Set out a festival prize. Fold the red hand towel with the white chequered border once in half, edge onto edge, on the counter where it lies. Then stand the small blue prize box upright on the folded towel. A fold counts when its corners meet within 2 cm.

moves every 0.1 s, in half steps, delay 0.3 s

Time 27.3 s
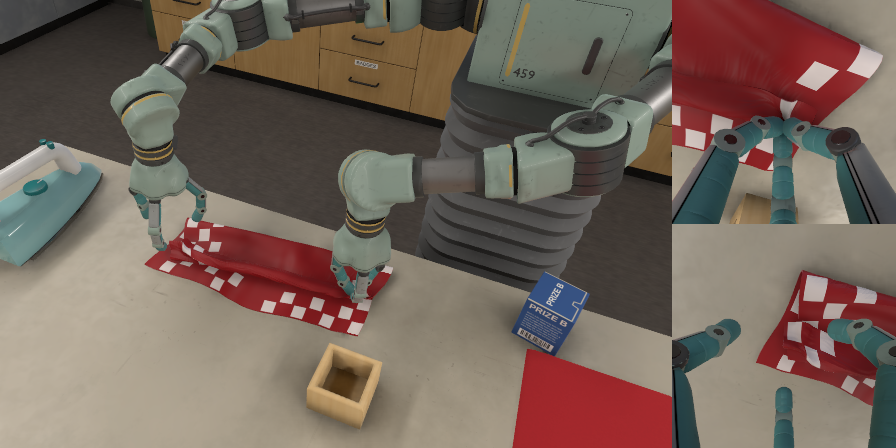C543 R432659418497600501588504452085t500450647i544525646m456525646e463589481 L517667390499600500583501555000t500507646i507496648m493494648e586590386

R501508501
hold
hold
R504496501
hold
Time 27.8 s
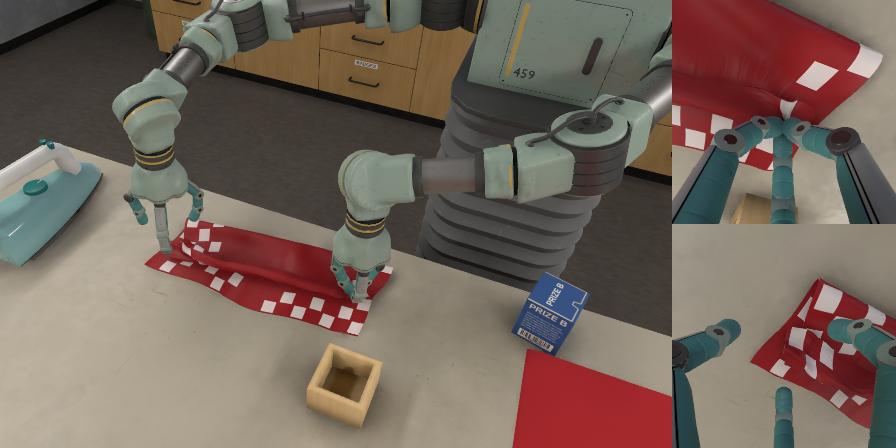C543 R432661418495600502595505468085t500450647i544525646m456525646e463590481 L517667390499600500583501555000t500507646i507496648m493494648e586590386

R506496500t500504499i496498500m504498500
R511502491t500505499
R518508481t500505500i496497500m504497500
R519518480501500499500t500501500i499499500m501499500
R518526484t500507500i490494499m510494499
R511530491t500502500i498499500m502499500
R507528498t500508499i491495499m509495499
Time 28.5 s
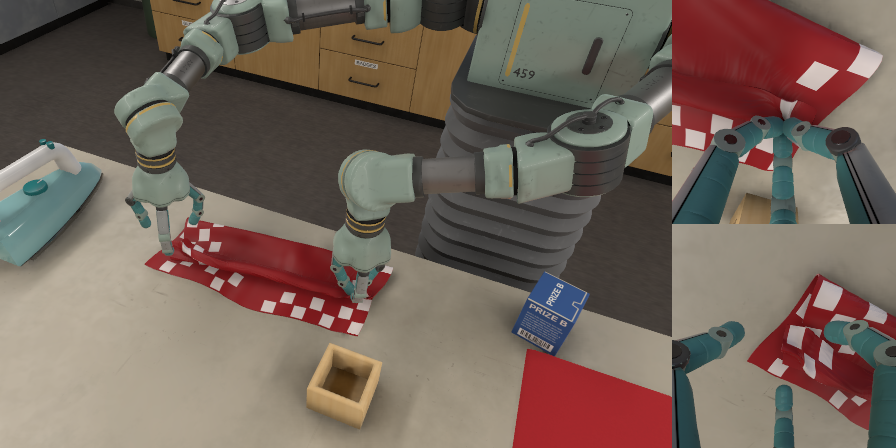C543 R433662417495600502595505468077t500454646i541523646m460523646e463591480 L517667390499600500583501555000t500507646i507496648m493494648e586590386

R504522501t500498501i502502501m497502501
R503516503t500498500
R504510501
R504508501i502501500
hold
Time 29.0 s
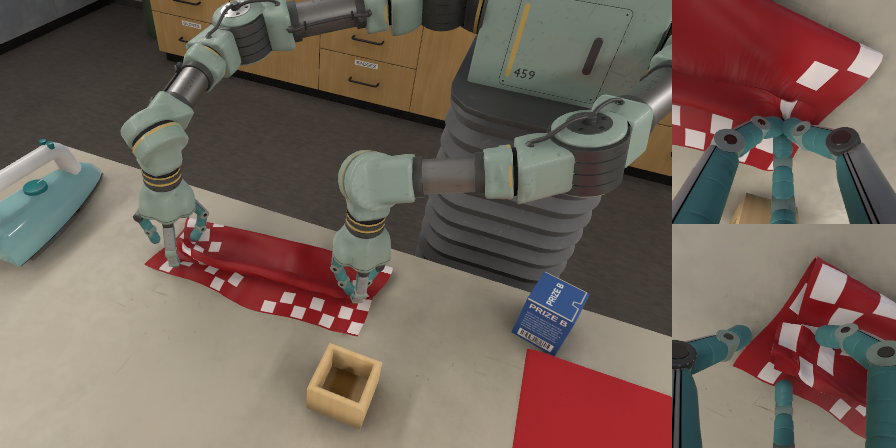C543 R435669414496600503595505468062t500460646i534519646m466519646e464594477 L517667390499600500583501555000t500507646i507496648m493494648e586590386

Ri502501500
R501504501 L501498501
Ri503502500m497502500
Rm497503500
R503504503t500496500i506504500m493505500
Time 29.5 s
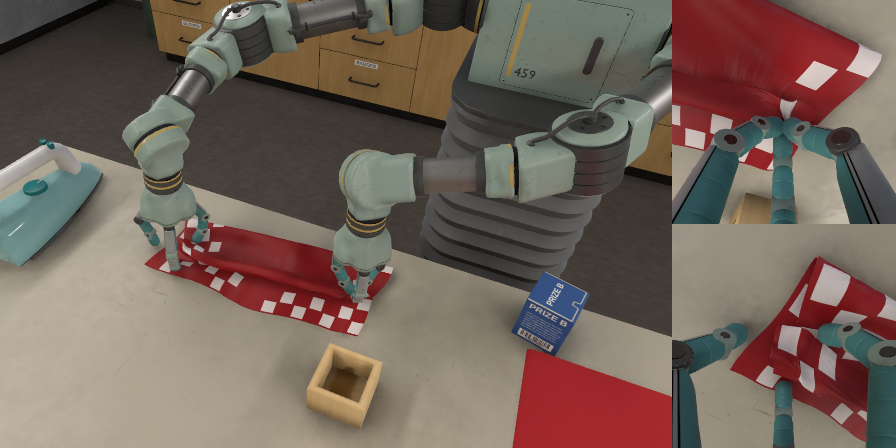C543 R435670414496600502595505468069t500456646i536521646m464520646e464595477 L517667390499600500583501555000t500507646i507496648m493494648e586590386

R503504506t500488500i515509500m484510500
R503502508t500480500i525515499m473515499
R503502511t500478500i532519497m465519497
R503504511i530516496m466517495
R502504510t500492500i520511495m476512494
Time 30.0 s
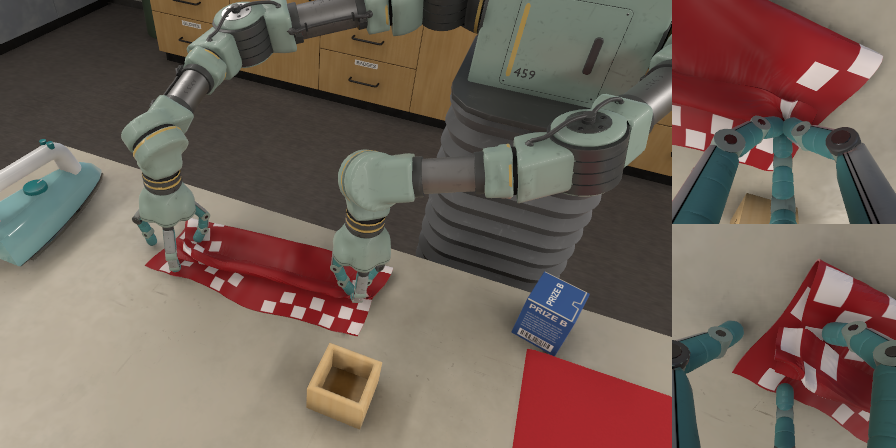C543 R435670415496600502595504468081t500449646i542524646m460524646e464595477 L517667390499600500583501555000t500507646i507496648m493494648e586590387

R503500508i505502499m488506496
R503496508i497498501m496502499
R502494510i493495503m509495504
R502496510i492494503m515492505
R502496510i492494503m515492505
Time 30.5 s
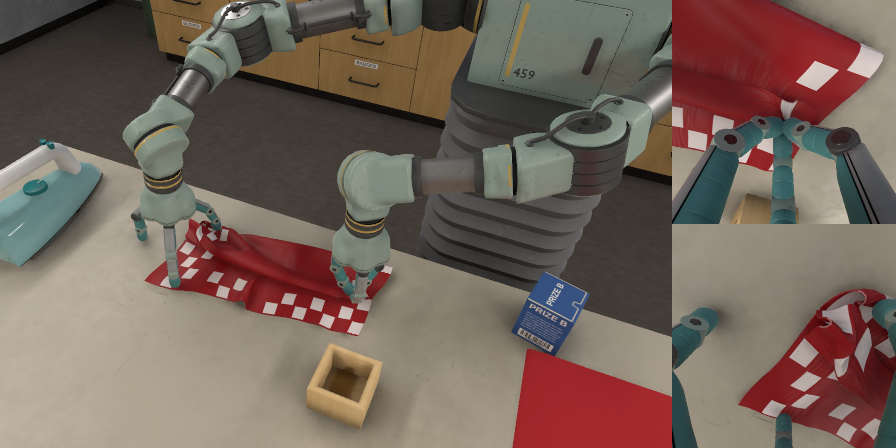C543 R434671416496600502595504468142t500430647i574543643m423544641e464595478 L517667390499600500583500555000t500507646i507496648m493494648e586590386

R502498510i492495502m513493503
R500500511i492496502m511494503
R500500511i493496501m510495502
R500500511m508496502
R500502511i496497501m507496502
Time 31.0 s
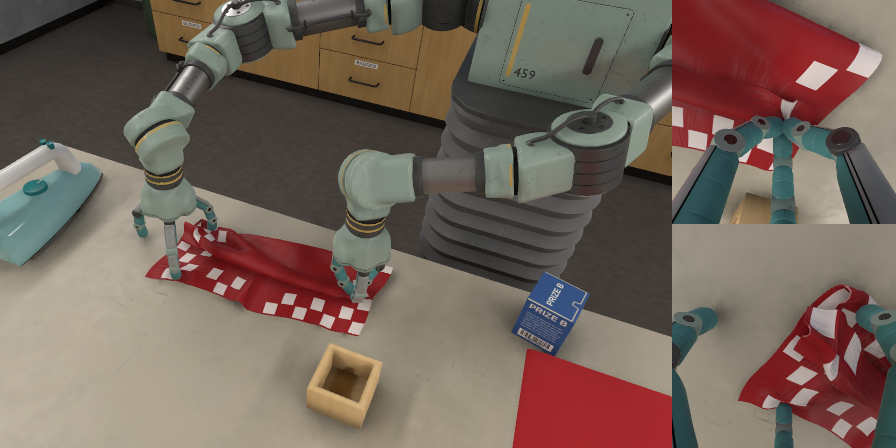C543 R434670418496600502595504468129t500430647i564537646m436537645e464594480 L517667390499600500583501555000t500507646i507496648m493494648e586590386

R500502511
R500502511501500501500
R500502511
R500502511i500499501m504498501
hold
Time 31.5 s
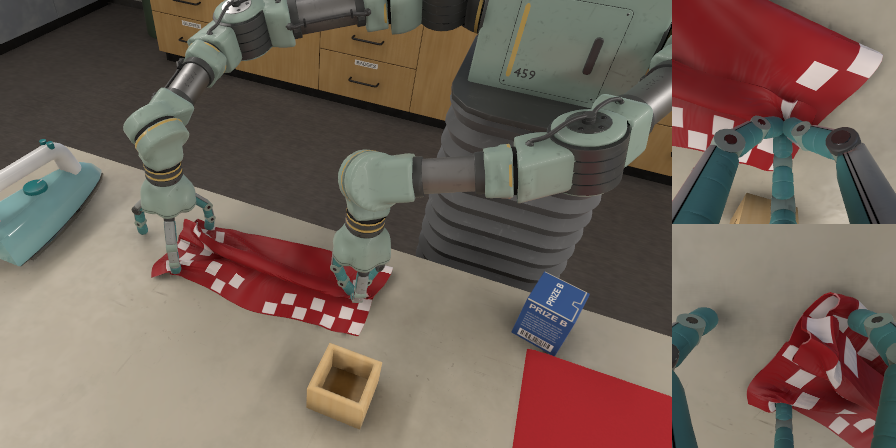C543 R434670419496600502595504468121t500430647i558534647m441534647e464594482 L517667390499600500583501555000t500507646i507496648m493494648e586590387

R500502508i501499500m503499501
Ri502499500m502499501
hold
Ri502499500m502499501
Ri502499500
